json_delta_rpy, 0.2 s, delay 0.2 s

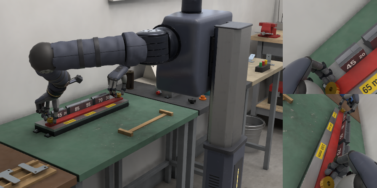R 539 -229 62, 0 0 -100, 18 98 0, 34, tips 15 22 125, 23 72 125, 6 70 125, -10 41 66, -22 39 59. L 564 200 61, -1 0 -100, -99 16 1, 35, tips 15 -22 125, 24 -72 126, 6 -72 126, -10 -40 66, -21 -39 59. Base. Camera -629 1330 689, 53 -79 -31, -83 -56 1

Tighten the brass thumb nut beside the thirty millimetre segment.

{"right": {"position": {"x": -0.7, "y": -0.6, "z": -0.1}, "rotation": {"roll": -0.1, "pitch": 0.0, "yaw": 23.7}, "grip": 0.36}, "left": {"position": {"x": -0.3, "y": 0.5, "z": -0.1}, "rotation": {"roll": -0.4, "pitch": -0.2, "yaw": 24.0}, "grip": 0.37}}
